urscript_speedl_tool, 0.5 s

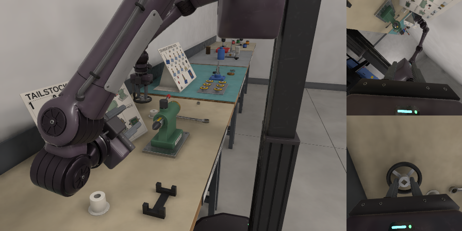R -168 432 1317, 0 100 0, 95 0 -32, 31. L -102 224 525, 33 0 94, -67 -71 23, 40. Base. Camera 494, 0 38 92, 100 0 0

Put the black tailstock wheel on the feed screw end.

speedl(in_tool([0.000, 0.001, -0.010, -0.02, -0.01, 0.02]), a=5) # right
rq_move(255) # right
speedl(in_tool([0.000, 0.000, 0.000, 0.00, 0.00, 0.00]), a=5) # left
rq_move(163) # left
set_base([0.000, 0.000, 0.000])
